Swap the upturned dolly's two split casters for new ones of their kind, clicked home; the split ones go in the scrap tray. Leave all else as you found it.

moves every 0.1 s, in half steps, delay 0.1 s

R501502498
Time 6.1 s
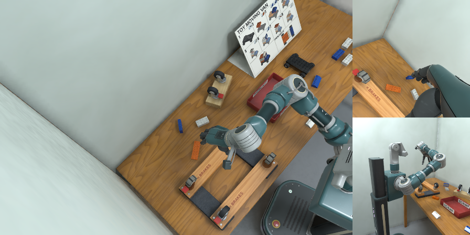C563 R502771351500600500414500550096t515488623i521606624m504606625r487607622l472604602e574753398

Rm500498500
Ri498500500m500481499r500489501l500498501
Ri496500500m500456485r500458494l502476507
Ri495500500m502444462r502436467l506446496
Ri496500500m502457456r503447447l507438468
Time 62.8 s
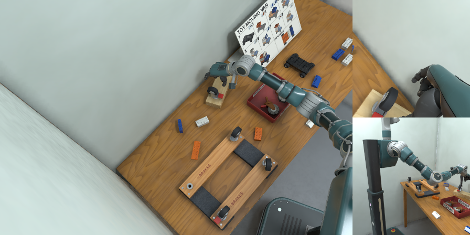C563 R504816452484598507410483539053t515500624i515593625m506544574r490540566l479539560e601784394

R489540471499502502500
R490538478
R495532487500500500500t500502500i500498500
R497530492t500508500i500492500
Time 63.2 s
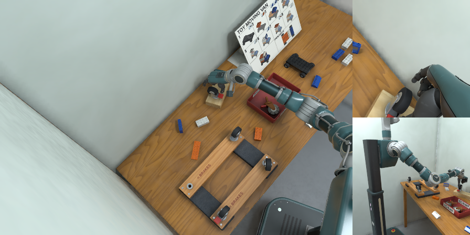C563 R502824448484598507410482540053t515500624i515593625m506544574r490540566l479539560e600788391

R501526494t500511500i500489500
R502516496t500511500i500489500
Rt500511500i500489500
Rt500510500i500495500
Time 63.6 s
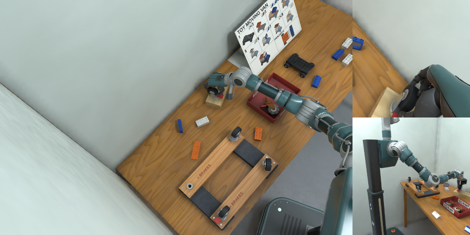C563 R502828448484598507410483540035t515513625i515581626m506544574r490540566l479539560e600788390

Rt501501500i501496500
Rt501518497i502480496m500500498r500500498l500501498
R501492498t503534491i505463489m500500497r500500497l501500497
R502482496t504543485i506457483m500500497
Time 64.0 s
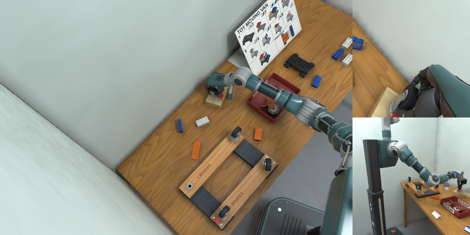C563 R502828447484598507410483540031t515515625i516578625m506544572r490540564l479539558e600788390

R501466498i505458484m500500497r500500497l501500497
R502456496t505546483i505454482m500500497r500500497
R501440494m500500497l500500498
R499434488t505544484i506454482m500500497r500500497l500500498
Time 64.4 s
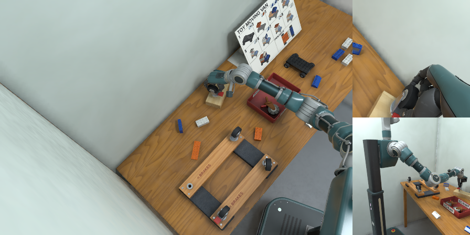C563 R502819447484598507410482540030t515517624i515578625m506544569r490540561l479539555e601786392

R494446473t504541486i506457484m500500497l500500498
R491468461t503536489i505461488m500500497r500501497l500501498e498508495
R493486471t502533491i506465490m500500497l500501498
R499494488t501529493i505469492m500500497r500501498
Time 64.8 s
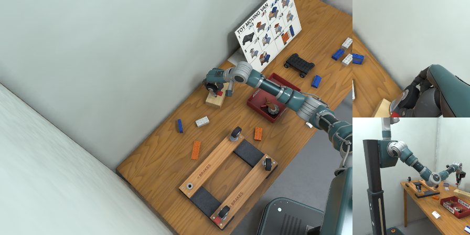C563 R500811441484598507410482540030t516516624i513578625m506544565r490541558l479540553e601787392

Rt501526494i505471494m500501498l500501499
Rt500524494i504473494r499501499l500501499
R501500494r499501499
R495498476t501529493i504470492l500501499
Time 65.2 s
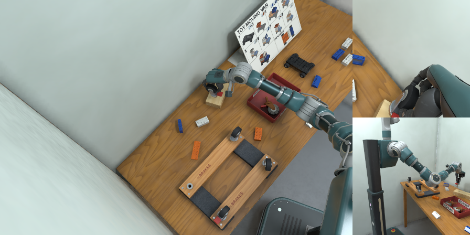C563 R500810441484598507410482540031t515515624i515578625m506545563r490542557l478541551e601787392

R489496456t503538489i506462488r500501499
R481496430t504544485i506457483
R476494412501500498500t505545484i501455482
R473492400t512545483i490457480
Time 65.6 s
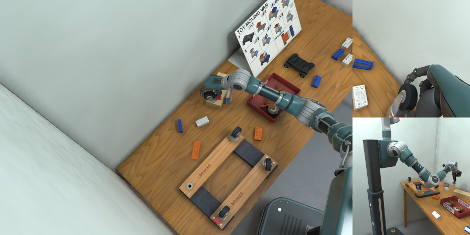C563 R496810428484599507410483540029t507517623i523576626m506545563r490543556l478542551e600791388

R472492397t516546483r500501500
R471494395t514543485i503458483
R471492395t509538488i503460486
R472492393498500499500t504535490i503463489
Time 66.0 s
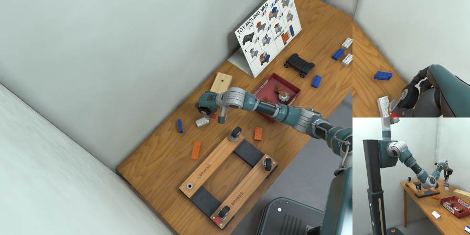C563 R489808406485599507410483540030t519516624i516578625m506545563r490543556l478542551e595796381

R472494393t501532491i503466490
R471496395t500531492i502468491
R471498395t500529493i504471492
R471502395t499526494i504473494
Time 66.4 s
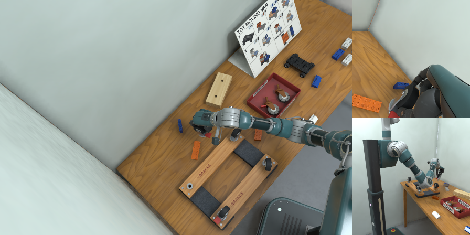C563 R483807383485599506410484540031t519515624i514578625m506545563r490543556l478542551e587800372

R471506395i504474494
R471506395t499529493i504471493
R471506395499500497500t500535491i505465490e459500460
R472506393t501538488i506462487e459490475
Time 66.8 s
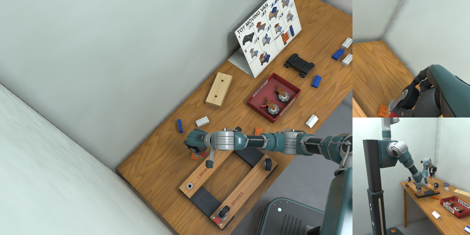C563 R476809360486599506410485540031t518515624i514577625m506545563r490543556l478542551e579802361

R470508396t501539488i506461487e457482489
R473508404e457476498
R478506418t507544485i496456482e459474503
R485504436t509546483i502455481e466476502
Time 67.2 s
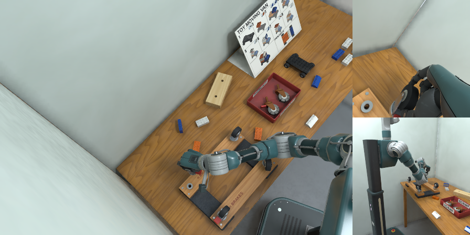C563 R470810340486599506410485540031t513515624i517577625m506545563r490543556l478542551e569797360

R491504456t509544485i504457483e478486495
R496500479t507541486i504459485
Rt505539488i504461487
Rt502535490i506466490
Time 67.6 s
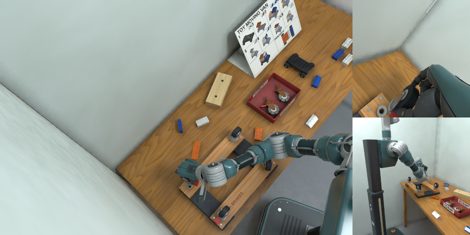C563 R468810334486599506410485540031t519515624i513577625m506545563r490543556l478542551e566795359

Rt500530492i505470492
Rt499526494i504474494
R501500498
R498504495503500499500t499528494i503472493
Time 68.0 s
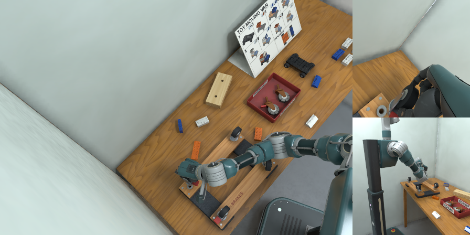C563 R468810334486599506410485540031t518515624i515577625m506545563r490543556l478542551e567795359

R494508489505500498500t500530493i504471493
R492510483508500497500t501535491i505467490
R491510481508500497500t502536490i505466490
R493508486505500498500t502539488i504462487
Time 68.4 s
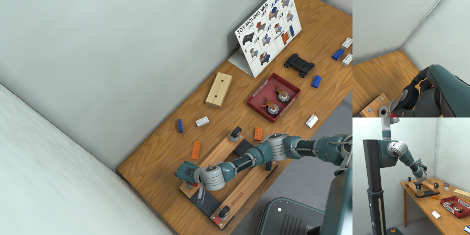C563 R466812332488599511409485539031t516515624i517577625m506545563r490543556l478542551e564795356

R499504493503500499500t503542486i504459485
Rt503543486
Rt504543485i503458484
Rt504542486i505459485
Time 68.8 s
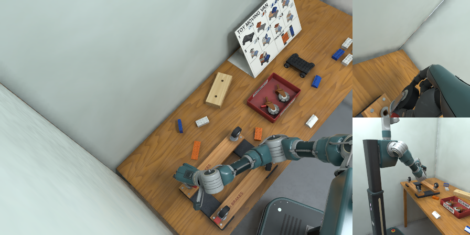C563 R466813331489599512409485539031t515515624i515577625m506545563r490543556l478542551e563794356

Rt504539488i505462487
Rt503537489i503463488
R500500500t503535490i503465489
Rt502532492i504468491
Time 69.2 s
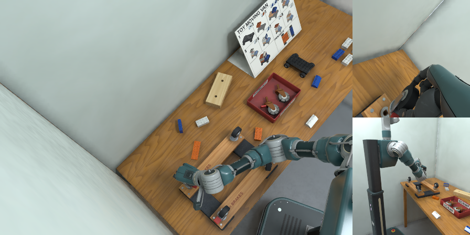C563 R466813331489599512409485539031t516515624i515577625m506545563r490543556l478542551e563794356

Rt502530493i503470492
Rt502529494i504472493
Rt502527494i504473494
Ri503474494
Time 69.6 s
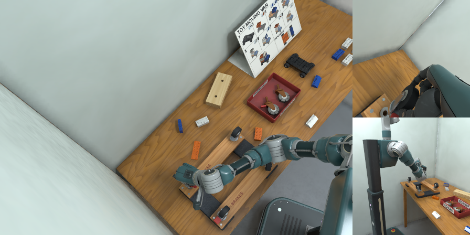C563 R466813331489599512409485539032t516515625i515577625m506545563r490543556l478542551e563794356

R502502496497500501500t502532492i503470492
R501506494495500502500t503539488i505462487
R502510495t503542486i506459485
R502514496
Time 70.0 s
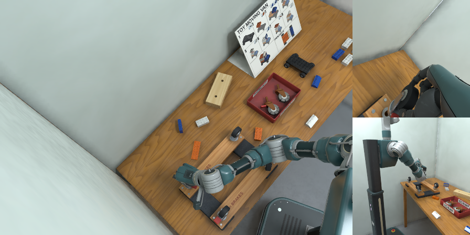C563 R466814330488599509409485540030t514516624i522577626m506545563r490543556l478542551e564795355

R501516498t506545484i499456481
R501518498t508545484
R503518499t507542486i505458485
R503516499t506538488i503462487
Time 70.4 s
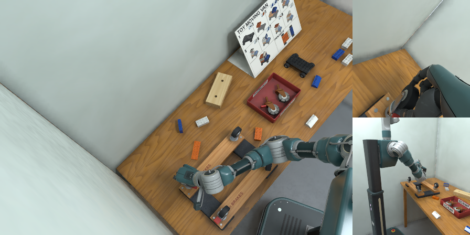C563 R466818330488599509409485540031t515516624i517577625m506545563r490543556l478542551e565796355

Rt505536490i503464489
R502502496t503533491i503467490
Rt502530493i504471492
Rt501528494i502472493
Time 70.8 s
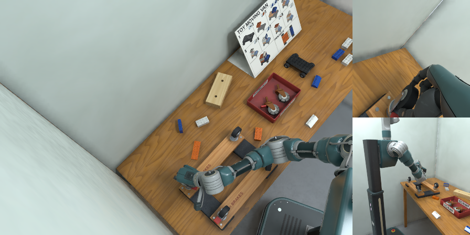C563 R466819330488599510409485540031t517515624i513577625m506545563r490543556l478542551e566796355

R501500498498500499500t501526494i505474494
Rt500525495i503475495
R503504499t501529493i504472493
R503512497t502538489i505464488
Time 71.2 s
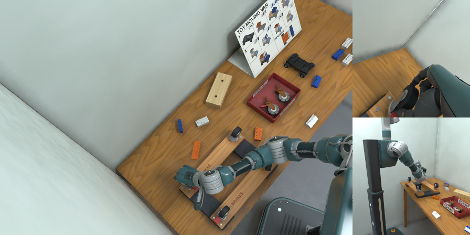C563 R466819330488599509409486540031t516515624i515577625m506545563r490543556l478542551e566796355

R503518499t503540487i506461486
R501518498t504544485i504457483
R503516499t506545483i504455481
R502512496t504544485i508457484
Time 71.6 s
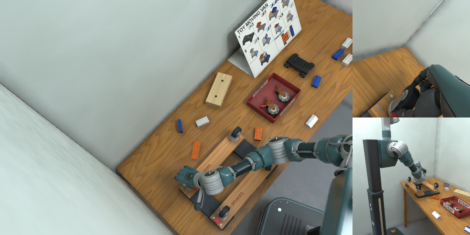C563 R466823331488599509409486540031t516516624i513577625m506545563r490543556l478542551e567797354

R501510498t503540487i507460486
R501512498t502535490i506463489
R501514498t502532491i506466490
Rt501529493i505469492
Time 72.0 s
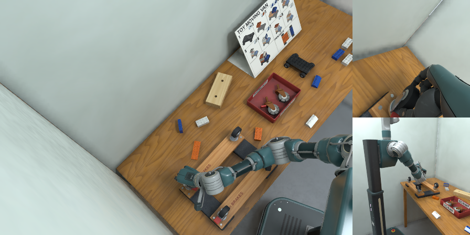C563 R466823331488599509410485540031t516515624i514578625m506545563r490543556l478542551e567797354

Rt501527494i505472493
Rt500527494
Rt501529493i505470492
R502510496t501535490i505465489
R502504496t502540487i506460486
R502498496t503543485i508457484
R502494496t502543485
hold
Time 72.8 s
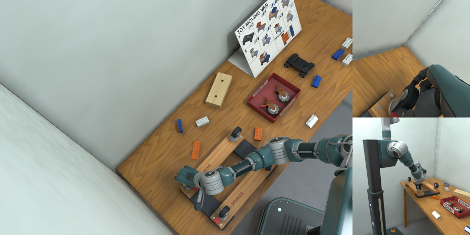C563 R466823331488599509410486540031t516516624i513577625m506545563r490543556l478542551e567798354

R502494496t501541487i507459486
Rt501536489i506463488
Rt500532491i506466490
Rt499529493i505470492
R502498496t500515498i503485498
R502500496t500501500i499500500
R502502496t500499500i500501500
Rt500499500i500501500
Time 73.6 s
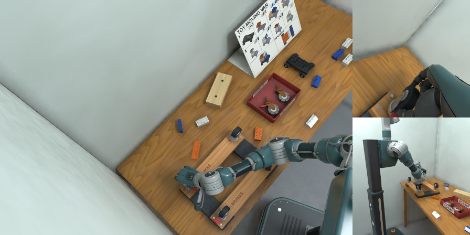C563 R466823331488599509409485540033t515514625i513579625m506545563r490543556l478542551e567798354

Rt500499500i500501500
Rt500498500i500502500
R503492499t500492499i500508500m500499504r500498503l500499503
R503474499t500489500i501514500m500498507r500499503e490492508
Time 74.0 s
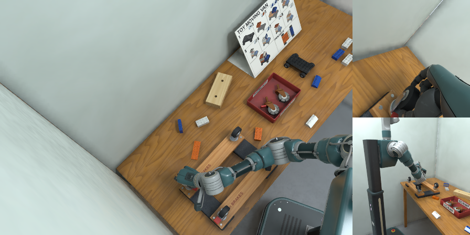C563 R466822330488599509409486540038t515511624i513583625m506545564r490543556l478542551e567797354

R503456499i502511500m500498508r500498507l501498506e484486510
R504446500t500495500i502504500m500500506r500500504l500499504
R511438496t500499500i501498500m500501504r500499503l500500503
R519438491m500501503r500500502l500500502
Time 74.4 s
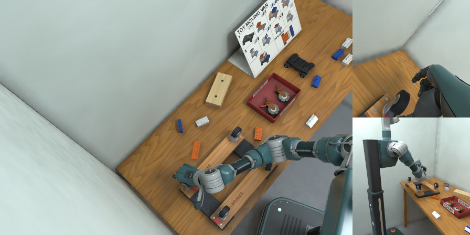C563 R467811330488599509409486540051t515502624i515592625m506543572r490541562l478540557e564795356

R528436491
R535438490r500500502
R534448489r500500502l501500501
R526462490
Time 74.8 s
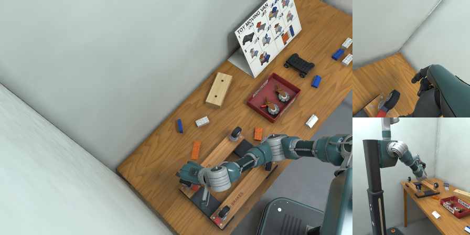C563 R473798328488599509409485540050t515502624i515591625m506544574r490541565l478540558e562793356

R517476492r500499501
Rr500499501l500499501
hold
hold
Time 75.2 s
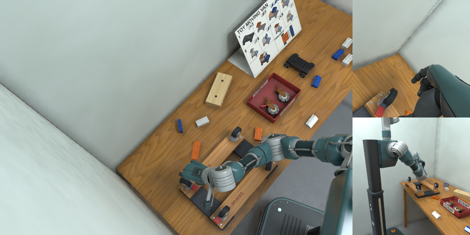C563 R475794327488599509409486540050t515502624i515591625m506544574r490540566l479539559e562793356

R501502498502500501500
hold
hold
R503500499
hold
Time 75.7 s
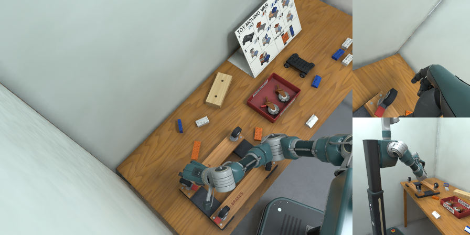C563 R475794327488599509409485540050t515502624i515591625m506544574r490540566l479539560e562793356

hold
hold
hold
hold
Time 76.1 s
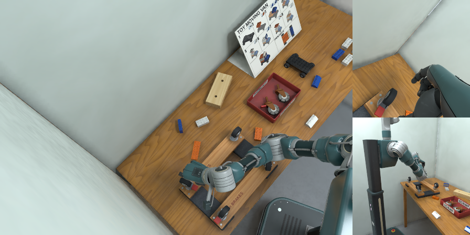C563 R475794327488599509409485540050t515502624i515591625m506544574r490540566l479539560e562793356

hold
hold
hold
hold
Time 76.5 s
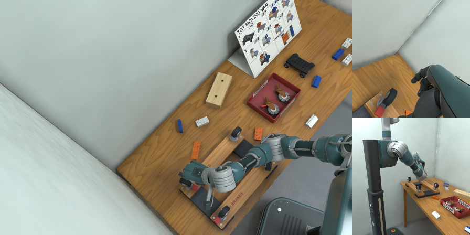C563 R475794327488599509409485540050t515502624i515591625m506544574r490540566l479539560e562793356

done
